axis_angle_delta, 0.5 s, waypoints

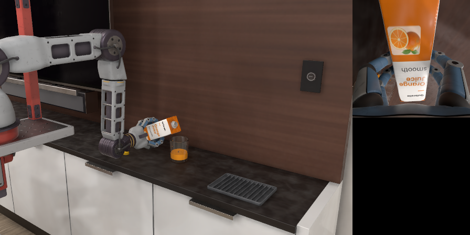R 316 681 104, 1 100 0, -42 1 91, 61, tips 19 -38 146, 18 38 146, -18 38 146, -18 -38 146. Base. Camera 1263 -428 572, -58 77 -27, 80 60 0

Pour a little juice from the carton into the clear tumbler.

position: 0.7 0.0 0.8; rotation: 0.00 -1.00 0.00 10.1; gripper: 4.7; thumb: 0.0 2.5 -0.5; index: 0.0 -3.0 -0.7; middle: 0.0 -3.1 -0.8; ring: 0.0 3.4 -0.9
base: 0.0 0.0 0.0
